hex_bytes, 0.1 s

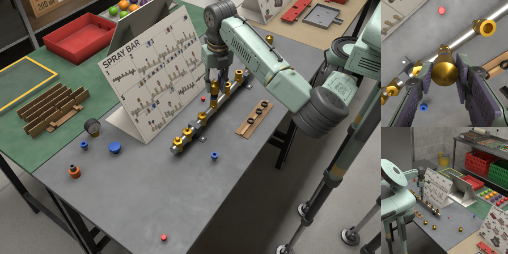R 81 686 792, 0 100 0, 95 0 31, 32. Base. Camera 830, 0 75 67, 100 0 0

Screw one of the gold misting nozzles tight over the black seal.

7FF80681D800800800CC6800800800
